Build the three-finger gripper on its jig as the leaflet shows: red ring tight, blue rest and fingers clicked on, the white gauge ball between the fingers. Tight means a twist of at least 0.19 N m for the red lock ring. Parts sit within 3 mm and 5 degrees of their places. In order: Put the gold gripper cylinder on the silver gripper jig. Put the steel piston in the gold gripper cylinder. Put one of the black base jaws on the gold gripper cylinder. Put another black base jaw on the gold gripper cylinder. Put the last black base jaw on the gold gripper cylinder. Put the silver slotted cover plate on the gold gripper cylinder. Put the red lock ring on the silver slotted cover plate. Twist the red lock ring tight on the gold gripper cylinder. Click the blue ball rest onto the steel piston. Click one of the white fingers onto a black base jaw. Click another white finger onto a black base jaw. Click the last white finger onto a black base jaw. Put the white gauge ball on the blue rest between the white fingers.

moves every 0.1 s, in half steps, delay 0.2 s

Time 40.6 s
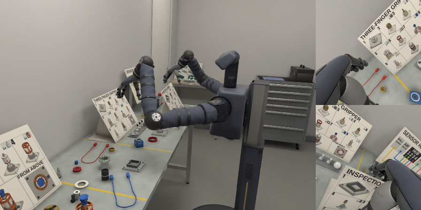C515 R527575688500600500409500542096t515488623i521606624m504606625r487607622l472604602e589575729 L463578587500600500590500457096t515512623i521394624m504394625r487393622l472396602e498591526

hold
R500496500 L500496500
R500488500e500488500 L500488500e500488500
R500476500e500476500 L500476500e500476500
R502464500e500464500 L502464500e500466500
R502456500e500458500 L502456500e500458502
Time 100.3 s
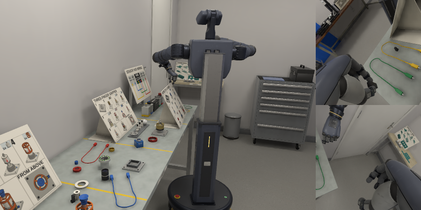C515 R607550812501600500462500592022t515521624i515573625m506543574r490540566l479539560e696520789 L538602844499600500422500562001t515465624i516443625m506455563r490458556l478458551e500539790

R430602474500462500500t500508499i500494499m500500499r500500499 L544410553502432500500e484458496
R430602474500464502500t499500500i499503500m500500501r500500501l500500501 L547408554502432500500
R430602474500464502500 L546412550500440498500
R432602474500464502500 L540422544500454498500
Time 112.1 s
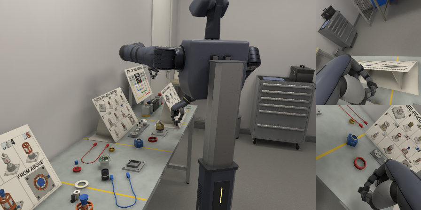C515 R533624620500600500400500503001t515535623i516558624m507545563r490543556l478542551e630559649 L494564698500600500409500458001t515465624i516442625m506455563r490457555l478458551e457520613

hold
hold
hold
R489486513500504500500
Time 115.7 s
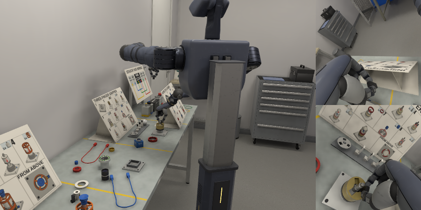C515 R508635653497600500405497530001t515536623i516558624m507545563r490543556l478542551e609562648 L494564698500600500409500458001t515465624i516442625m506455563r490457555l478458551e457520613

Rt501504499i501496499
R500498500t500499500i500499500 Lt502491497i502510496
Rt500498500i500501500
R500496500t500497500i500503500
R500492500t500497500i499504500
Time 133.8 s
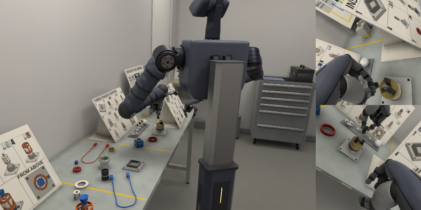C515 R557625654500600501405499530016t515525624i515569626m507543574r490540566l479539560e656549644 L503622648499600504531504405001t515465624i516443625m506455563r490457556l478459551e462589560

L500532498
L500528498
L500524500
L500522500
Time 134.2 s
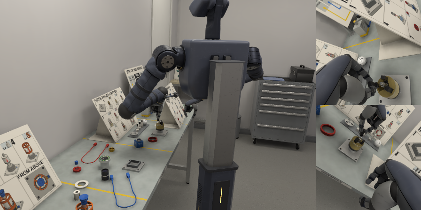C515 R557625654500600501405499530016t515525624i515569626m507543574r490540566l479539560e656549644 L503627648498600503530503405001t515465624i516443625m506455563r490457556l478459551e463590558

L500518500
L502514500
L502508500
L500506498498500500500
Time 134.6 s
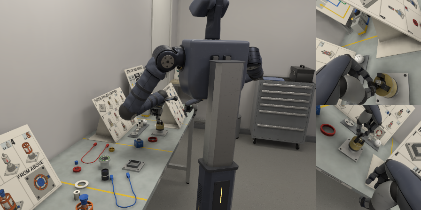C515 R557625654500600501405499530016t515525624i515569626m507543574r490540566l479539560e656549644 L503632648498600503530503405001t515465624i516443625m506455563r490457556l478459551e464590557

L500506500
hold
hold
L500502500
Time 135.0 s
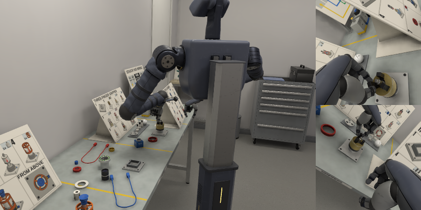C515 R557625654500600501405499530016t515525624i515569626m507543574r490540566l479539560e656549644 L503632648498600503530503405001t515465624i516443624m506455563r490457556l478459551e464591557

L500498500
L500494500
L500490500
L500484500
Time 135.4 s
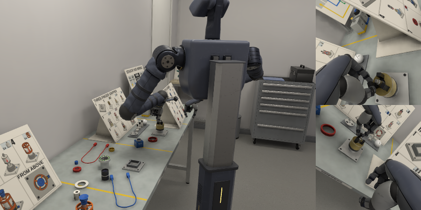C515 R557625654500600501405499530016t515525624i515569626m507543574r490540566l479539560e656549644 L503632648498600502530503405001t515465624i516443625m506455563r490457556l478459551e464591557

L500484500
L500490500
L500496500
hold
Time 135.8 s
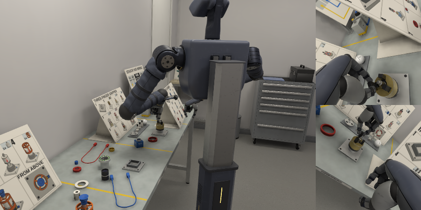C515 R557625654500600501405499530016t515525624i515569626m507543574r490540566l479539560e656549644 L503629648498600502530503405001t515465624i516443625m506455563r490457556l478459551e463590558

hold
L500500500496502499500
L500504502493502498500
L499510502495502497500
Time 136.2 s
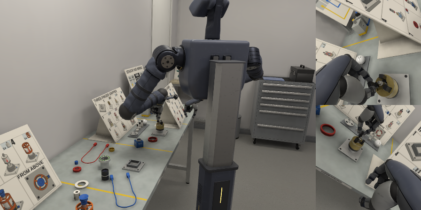C515 R557625654500600501405499530016t515525624i515569626m507543574r490540566l479539560e656549644 L503629648498600501529501404001t515465624i516443625m506455563r490457556l478459551e463590558

L498516500
L500516500
L502512500
L500508500t502488497i502508498
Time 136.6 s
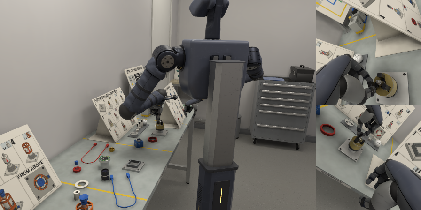C515 R557625654500600501405500530016t515525624i515569626m507543574r490540566l479539560e656549644 L503632648500600499528499404001t515465624i516443625m506455563r490457556l478459551e463590559

L500504500
hold
Lt501490497i501511496
L500500500
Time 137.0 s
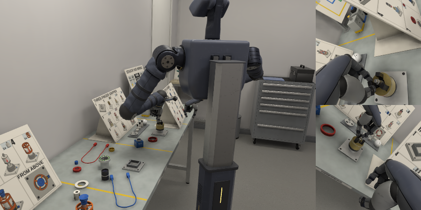C515 R557625654500600501405499530016t515525624i515569626m507543574r490540566l479539560e656549644 L503633648500600499528499404000t516463624i517441626m506455563r490457556l478459551e464590558

L500506500
L500512500
L500510500
hold
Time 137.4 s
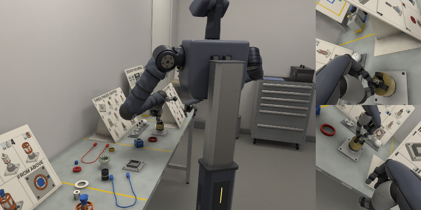C515 R557625654500600501405499530016t515525624i515569626m507543574r490540566l479539560e656549644 L503634648500600499528499404000t515464624i516442625m506455563r490457556l478459551e464591558

hold
L500502500t501495498i501505498
Lt499500500i500501500
L500500500t500501500i500498500
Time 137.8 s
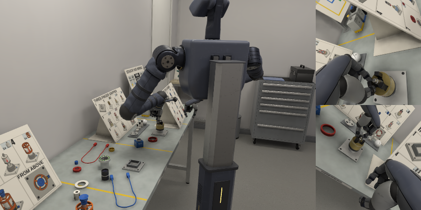C515 R557625654500600501405499530016t515525624i515569626m507543574r490540566l479539560e656549644 L503634648500600499528499404001t515464624i516442625m506455563r490457556l478459551e464591558

L500498500t500502500i499497500
L500492500t500503500i499496500e493496506
L500486500t500509500i499492500m500500502r500501502l500501501
L500478500m500501506r500503503l501503503
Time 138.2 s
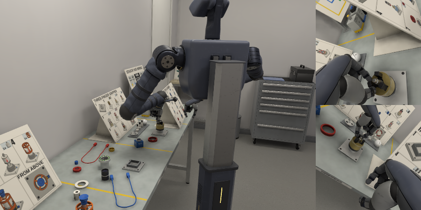C515 R557625654500600501405499530016t515525624i515569626m507543574r490540566l479539560e656549644 L503634648500600499528499404005t515467624i516439625m506455563r490457556l478459551e464590558

L500470500i500494500m500501504r500502506l500502505
L500472500m500501507r500501504
L500476500r500500503
L500470500m500500505r500500502l501500502
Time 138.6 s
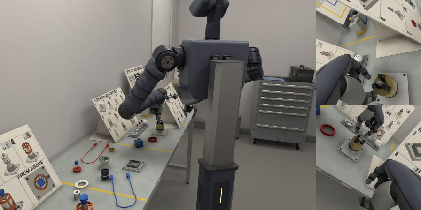C515 R557625654500600501405499530016t515525624i515569626m507543574r490540566l479539560e656549644 L503629648500600499528499404016t514475624i515432625m506456567r490460560l479461555e463590559

L500462500r500500502
L500474500m500500502r500500502
L500490500r500500502l500500502
Lm500500501r500500502
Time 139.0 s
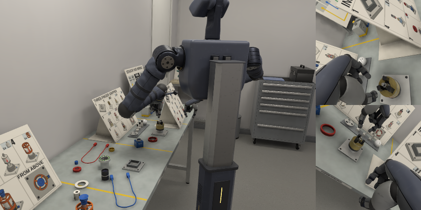C515 R557625654500600501405499530016t515525624i515569626m507543574r490540566l479539560e656549644 L503622648500600499528499404016t514475624i515431625m506456573r490460563l479461557e462589561

L500500500r500500502
Ll500500501
Lt500504501i500495502m500500505
Lt500515502i501485502m499496521
Lt500527501i504473501m498475543
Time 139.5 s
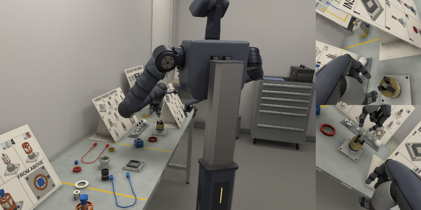C515 R557625654500600501405499530016t515525624i515569626m507543574r490540566l479539560e656549644 L503622648500600499528499404017t514476624i515430626m506457575r490460566l479461559e462589561

Lt501529499i504473498m497447545
Lt501524497i506479497m501447529
Li505490497m502464510
Li504493498m502482500
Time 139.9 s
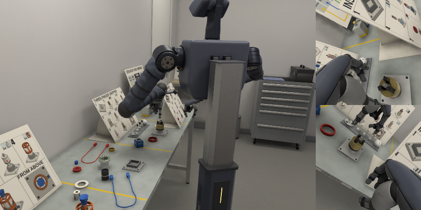C515 R557625654500600501405499530016t515525624i515569626m507543574r490540566l479539560e656549644 L503622648500600499528499404085t515507625i520401626m504412625r490460566l479461559e462589561

hold
hold
hold
hold
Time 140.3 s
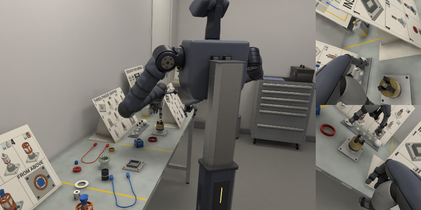C515 R557625654500600501405499530016t515525624i515569626m507543574r490540566l479539560e656549644 L503622648500600499528499404096t515512623i524395625m506395625r490460566l479461559e462589561

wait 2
L475506490500498500500t500495501i500502501m500502500
L445512479500494500500t500490502i500510501m500510500
L416516470500490500500t500490501i500511501m500512500e453468446
L400518463502486500500t499493501i500511500m500511500e447458437
L389522462502482500500t499495500i500504500m500505500e448452435
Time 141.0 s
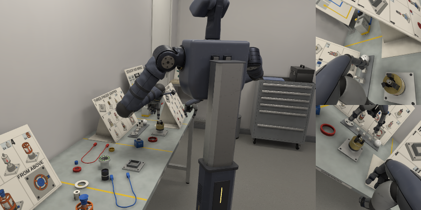C515 R557625654500600501405499530016t515525624i515569626m507543574r490540566l479539560e656549644 L495624646500600499531499405090t516506624i524401626m506400625r490460566l479461559e456585554

L389526462500480500500i500501500m500501500
L408536470500482500500t500493501i500502501m500503500r500500499l500500499
L432546476502486500500t500499500i500501500m500501500r499500500l501500500
L459550486502492501500t500496500i500503500m500503500r500500499
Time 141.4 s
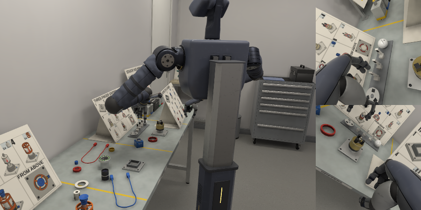C515 R557625654500600501405499530016t515525624i515569626m507543574r490540566l479539560e656549644 L474628639500600499542499409077t515500624i524407626m506407625r490460566l479461559e448577544

L482546492500496502500t500502499i500500499m501499500r500500501l500500501
L497528497t500498500i500499500m500501500r500500501
Lt500502500m500499500
L500500500
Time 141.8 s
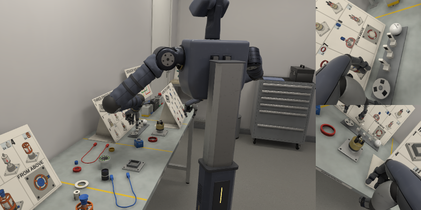C515 R557625654500600501405500530016t515525624i515569626m507543574r490540566l479539560e656549644 L464639635500600500548500412072t515497624i523409625m506409625r490460566l479461560e448577538

L500500500
L500504500
L500520502
L499536502
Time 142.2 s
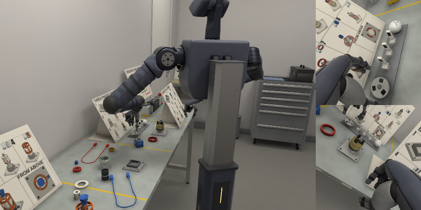C515 R557625654500600501405499530016t515525624i515569626m507543574r490540566l479539560e656549644 L464639635500600500548500412074t515498625i524408626m506409625r490460566l478461560e448577538

L499540502500502500500
L500534502
L500528500
L500524498
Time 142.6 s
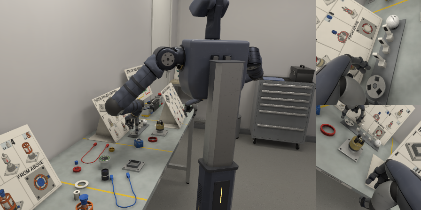C515 R557625654500600501405499530016t515525624i515569626m507543574r490540566l479539560e656549644 L464647636500600500547500412074t515498625i524408626m506409625r490460566l478461560e451580539

L502514500
hold
hold
hold
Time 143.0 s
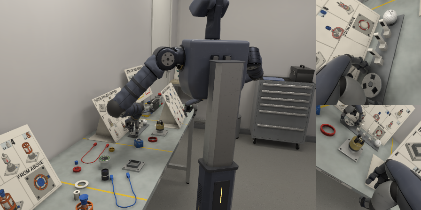C515 R557625654500600501405499530016t515525624i515569626m507543574r490540566l479539560e656549644 L464651636500600500547500412074t515498625i524408626m506409625r490460566l478461560e452581539

Lt500493500i500507500m500508500
Lt500489500i500510500m500512500
Li500510500m500512500
Lt500490500i500510500m500505500
Lt500497500i500504500m500504500
Lt500502500i500504500
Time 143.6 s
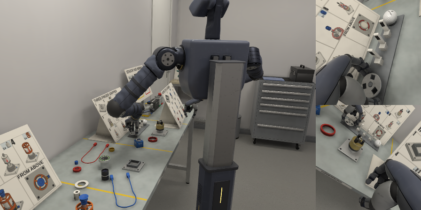C515 R557625654500600501405499530016t515525624i515569626m507543574r490540566l479539560e656549644 L464650636500600500547500412054t515488625i523418626m506420625r490460566l478461560e452581539

L500498500t501499499i500501499r500500499l501500499
L500492500t501493499i500503499m500503499r500500497l501500498
L500484500t501489499i500504499m500505499l501500497
L500478498r500500497
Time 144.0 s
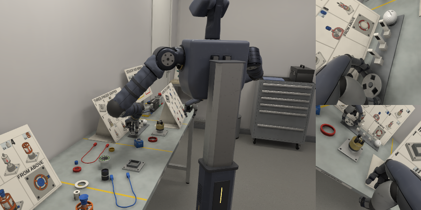C515 R557625654500600501405499530016t515525624i515569626m507543574r490540566l479539560e656549644 L464650636500600500547500412051t515488625i524422626m506422626r490460566l479461560e452581539

L500472498t500489499i499507500m500508499r500500497l501500497
L500468500t500489499r500500497e484484502
L500474500r500500497l501500498
L500486500t500488499r500500497l500500498
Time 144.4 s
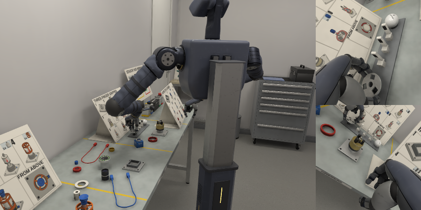C515 R557625654500600501405499530016t515525624i515569626m507543574r490540566l479539560e656549644 L464646635500600500547500412048t515486624i524422625m506423625r490460563l479461557e450579539

hold
Lt500489499i500505499m500506498r500499497l500499498
Lt500490499i500504499m500505498l500499498
L504490499t500491499m500505499
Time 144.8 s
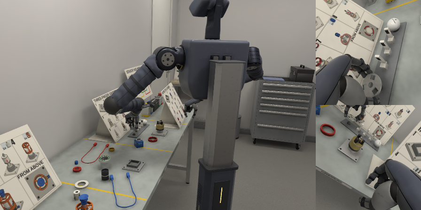C515 R557625654500600501405500530016t515525624i515569626m507543574r490540566l479539560e656549644 L464642635500600500547500412048t515486624i524423626m506423626r490460559l479461554e448577539

L513468495r499499499l500499499
L535454493t500489499i499505500m500506499
L564452498t500488499r500499499l500499499
L585458511499502502500r500499499l500499499
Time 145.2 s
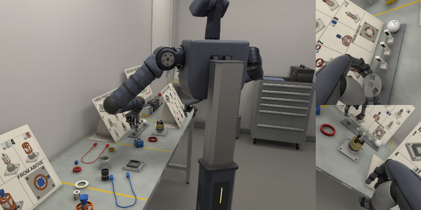C515 R557625654500600501405500530016t515525624i515569626m507543574r490540566l479539560e656549644 L465639635500600500547500412048t515487624i524423625m506423625r490459557l479460552e448577538

L596466529t500489499
L598472543
L597476550500502502500t500490499m500505499r500499499e558546576
L588478546t500491499i500504499
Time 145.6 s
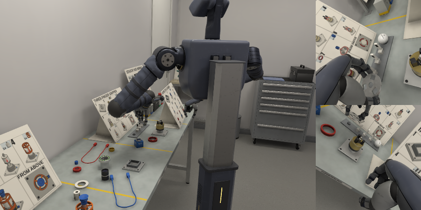C515 R557625654500600501405500530016t515525624i515569626m507543574r490540566l479539560e656549644 L484630638499600500547500412048t515486624i524423626m506423626r490458556l478458551e458587548

L573482537r500499500
L556494527500502500500
L542506518
L525512510t500490499
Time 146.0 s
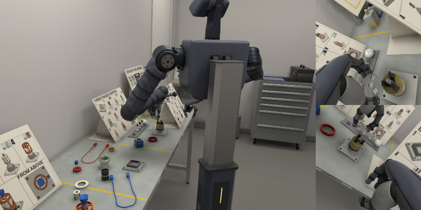C515 R557625654500600501405500530016t515525624i515569626m507543574r490540566l479539560e656549644 L501626647498600500546501411048t515487624i524423625m506423626r490457556l478458551e467592559

Lt501489499i499505500m501506499
hold
hold
hold
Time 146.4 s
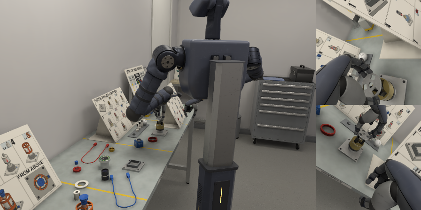C515 R557625654500600501405499530016t515525624i515569626m507543574r490540566l479539560e656549644 L507627649498600500545501411048t515486624i524423626m506423626r490457556l478458551e472594563

L502508500t500490499i499504499m500505498
L502518500499498502500t500491499
L500520500
L500518500t501490499
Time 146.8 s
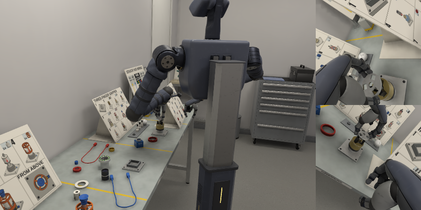C515 R557625654500600501405499530016t515525624i515569626m507543574r490540566l479539560e656549644 L507628649498600500545501411048t515487624i524423626m507423625r490457556l478458551e472595562

L500516498t501488499i499505500m499506499
L500514498t501487499
L500508500
Li500506499
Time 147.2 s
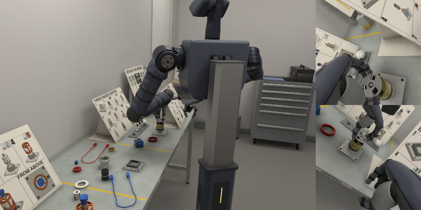C515 R557625654500600501405499530016t515525624i515569626m507543574r490540566l479539560e656549644 L507632649497600499546501411048t515487624i524423625m506423625r490457556l478458551e473595562

L500500500t500489499
hold
Lt500490499i499505499
L500502500
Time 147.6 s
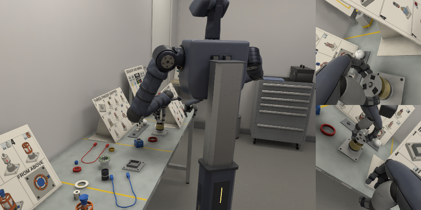C515 R557625654500600501405499530016t515525624i515569626m507543574r490540566l479539560e656549644 L507633649497600499546501411048t515486625i524423626m506423625r490457556l478458551e473595561

L500510500
L500518500
L500518500
L500516498
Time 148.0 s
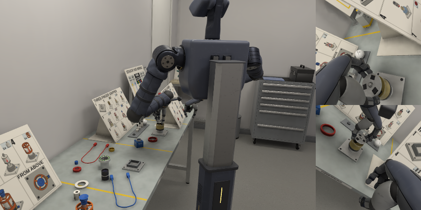C515 R557625654500600501405499530016t515525624i515569626m507543574r490540566l479539560e656549644 L507634649497600499546501411048t515486625i524423625m506423625r490457556l478458551e473595561

Lt500488499m501506499
L500502500
hold
hold
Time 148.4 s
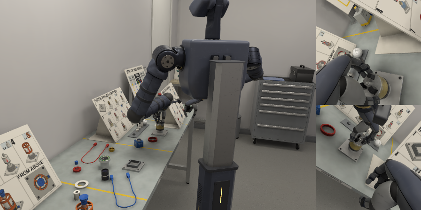C515 R557625654500600501405499530016t515525624i515569626m507543574r490540566l479539560e656549644 L507637649497600499546501411048t515486625i524423625m506423625r490457556l478458551e474596560

L500500500t500492499i500504500m500504499
L500498500t500498500i500501500m500501500e493496504
Lt500501500i500499500m500499500
L500498500t500502500i500498500m500498500
L500492500t500503500i500496500m500496500
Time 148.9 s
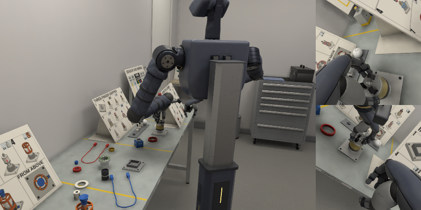C515 R557625654500600501405499530016t515525624i515569626m507543574r490540566l479539560e656549644 L507637649497600499546501411049t515487625i524423625m506423625r490457556l478458551e473595561

L500484500t500504500i500495500m500495500
L500476500t500510500i500489500m500488500r500500503l500501501
L500470500t500508500r500501504l501502505
L500464500t500505500r500502507l500501504
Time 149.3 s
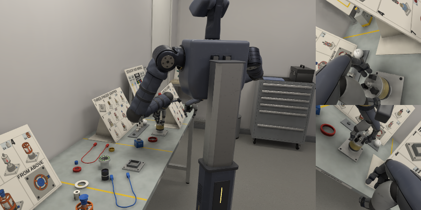C515 R557625654500600501405499530016t515525624i515569626m507543574r490540566l479539560e656549644 L507634649497600499546501411058t515491625i524418625m507418626r490457556l478458551e472595562

L497460497r500501504l501501506
L485462481r500500503
L469472460500500498500r500500502l501501504
L455496437l500500502
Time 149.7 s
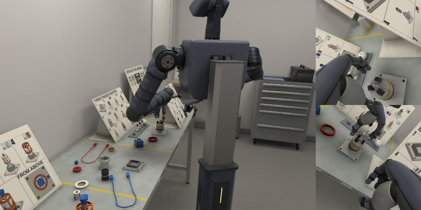C515 R557625654500600501405499530016t515525624i515569626m507543574r490540566l479539560e656549644 L506628649497600500546501411073t515497625i524410625m507409626r490459562l478460555e472594563

L449518420500498498500r500500502
L461538413r500501501l500500501e454470407
L480552414501498498500r500501501e468472413
L496552427r500501501e482478428
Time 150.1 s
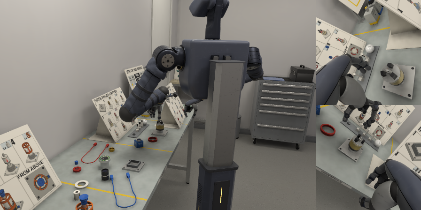C515 R557625654500600501405499530016t515525624i515569626m507543574r490540566l479539560e656549644 L497627634498600499547500412073t515497625i524410625m507409626r490459565l479461559e461589545

L502544442500498498500
L503538462
L500536475
L497522488
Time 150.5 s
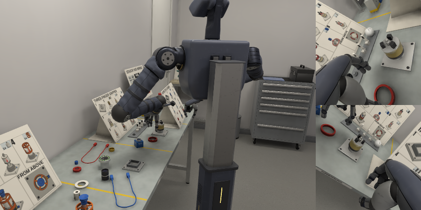C515 R557625654500600501405499530016t515525624i515569626m507543574r490540566l479539560e656549644 L495637620500600500548500412073t515497625i524410625m507409626r490460566l479461560e458585532

hold
hold
hold
L500520502t500504500i500495500m500496500
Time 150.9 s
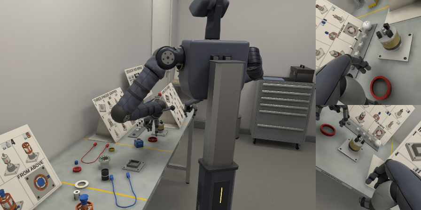C515 R557625654500600501405500530016t515525624i515569626m507543574r490540566l479539560e656549644 L495641618500600500548500412073t515497625i524410625m507409626r490460566l479461560e458585531

L499540502
L500542500
L500534500
L500528500
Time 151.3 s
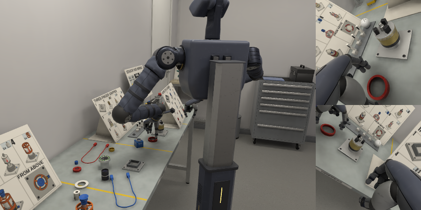C515 R557625654500600501405499530016t515525624i515569626m507543574r490540566l479539560e656549644 L495647618500600500548500412080t515501625i524405625m507406626r490460566l479461560e460586531

L502524500
L501514498
hold
hold
